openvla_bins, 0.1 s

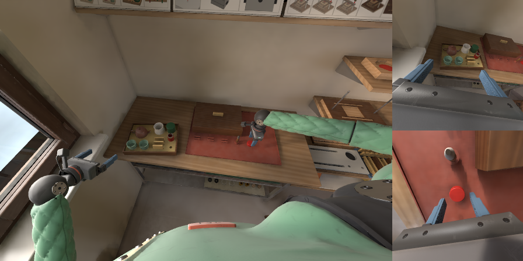R 351 61 984, 0 61 79, 2 -79 61, 56. L -397 103 658, 19 -36 91, 98 17 -14, 110. Base. Head -13 52. Camera 870, 0 -61 -79

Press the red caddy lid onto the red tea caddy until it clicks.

127 128 128 128 128 128 130 128 128 128 128 128 128 255 128 128 128 128 128
